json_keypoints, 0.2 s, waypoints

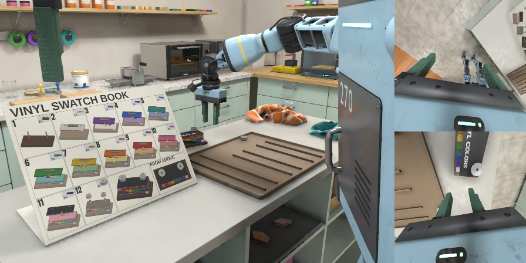R 415 -648 85, 0 0 -100, 87 -49 0, 38. L 451 301 386, 1 0 -100, 0 -100 0, 110. Base. Camera 230 571 434, 18 -94 -30, -98 -19 0
{"right": {"points": [414.9, -648.1, 205.3, 389.6, -633.9, 85.2, 440.3, -662.5, 85.3]}, "left": {"points": [450.3, 300.8, 505.8, 450.8, 235.6, 385.8, 451.0, 365.6, 385.7]}, "base": [0.0, 0.0, 0.000]}

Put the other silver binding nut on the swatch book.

{"right": {"points": [403.1, -650.4, 205.3, 375.9, -640.3, 85.2, 430.4, -660.6, 85.3]}, "left": {"points": [450.2, 300.7, 505.2, 450.6, 235.6, 385.3, 450.7, 365.6, 385.2]}, "base": [0.0, 0.1, 0.000]}
